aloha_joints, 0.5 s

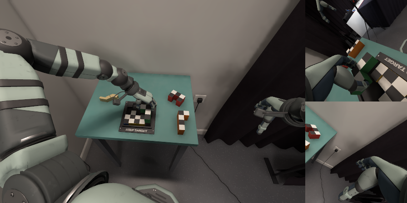R joints 152 39 46 127 56 0 -10, 466 -191 1079, 0 0 -100, 100 0 0, 81, tips 13 -10 103, 18 89 104, 3 90 105, -11 90 102. L joints 134 48 20 112 10 -24 -99, 446 209 927, 0 -2 -100, -29 96 -2, 46, tips 15 -9 105, 18 -69 106, 3 -68 106, -8 -34 56. Torso joints 739. Base. Head 24 53. Camera 123 31 1464, 55 25 -80, 40 -91 0
[2.339, 0.846, 0.342, 1.961, 0.169, -0.421, -1.725, 0.58, 0.015, -0.009, 0.105, 0.018, -0.069, 0.106, 0.003, -0.068, 0.106, -0.008, -0.034, 0.056, 2.655, 0.675, 0.798, 2.212, 0.986, 0.000, -0.166, 1.00, 0.013, -0.010, 0.103, 0.018, 0.089, 0.104, 0.003, 0.090, 0.105, -0.011, 0.090, 0.102, 0.739, 0.000, 0.000, 0.000, 0.417, 0.918]

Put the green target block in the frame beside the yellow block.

[2.334, 0.840, 0.347, 1.956, 0.167, -0.422, -1.719, 0.39, 0.015, -0.022, 0.103, 0.018, -0.063, 0.106, 0.003, -0.060, 0.105, -0.008, -0.034, 0.056, 2.656, 0.675, 0.798, 2.213, 0.986, 0.000, -0.166, 1.00, 0.013, -0.010, 0.103, 0.018, 0.089, 0.104, 0.003, 0.090, 0.105, -0.011, 0.090, 0.102, 0.739, 0.000, 0.000, 0.000, 0.416, 0.918]
